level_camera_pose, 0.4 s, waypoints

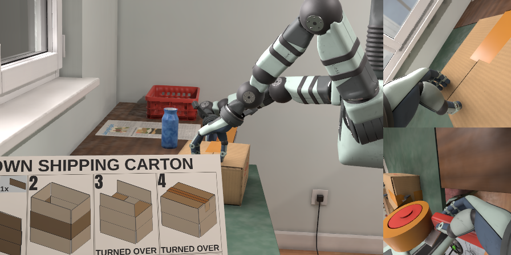R 122 450 1874, 47 -13 -87, -25 93 -28, 16, tips 11 22 104, 17 51 105, 4 51 105, -9 49 99. L 65 397 1447, -1 100 0, 97 1 -24, 47, tips 12 -10 104, 17 -69 105, 4 -70 105, -11 -71 102. Base. Camera 1274, 1 22 98, 100 -4 0
R530613719547487413475593472016t500500500i500500500m500500500r500500500 L516599612499600500597501476047t500500500i500500500m500500500r500500500 B500500500

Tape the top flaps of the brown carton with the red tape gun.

R530613716547486413475593471001t503542477i499478489m500491496r500494497 L516600612499600500597501476047t501501500i500501500
